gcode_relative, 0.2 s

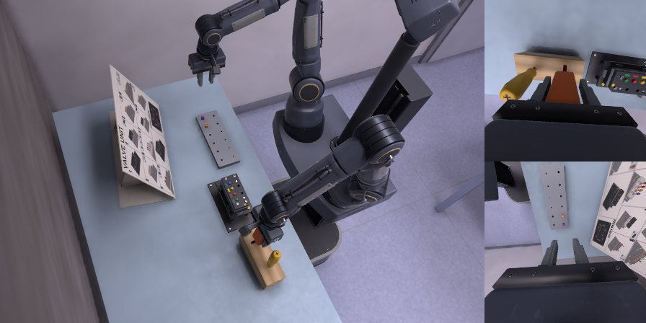R 383 -337 282, 0 0 -100, 100 -1 0, 29. L 409 194 155, 3 0 -100, 3 -100 0, 56. Base. Camera 773 490 1349, -30 -40 -86, -90 42 12

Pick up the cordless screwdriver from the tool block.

T2 G91 G1 X-0.7 Y0.4 Z5.6 A-0.1 B0.5 C0.0 S56.4
